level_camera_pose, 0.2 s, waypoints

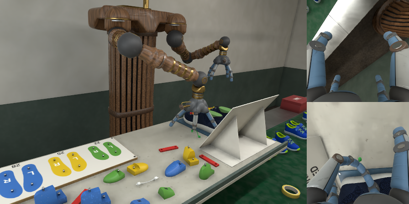R 252 510 1139, 0 100 0, 21 0 98, 0, tips 0 -8 166, 131 0 169, 0 7 167, -133 0 168. L 560 337 1800, 0 100 0, -79 0 -62, 195, tips 0 110 179, 110 0 179, 0 -110 179, -110 0 179. Base. Camera 557, 1 31 95, 100 -4 0
R563628535500600500521500598000t500500500i500500500m500500500r500500500 L640584700500600500421500438195t500500500i500500500m500500500r500500500 B500500500

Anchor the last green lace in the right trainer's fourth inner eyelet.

R553629537500600500522500598000t500506494m500493496r496500497 B501501500
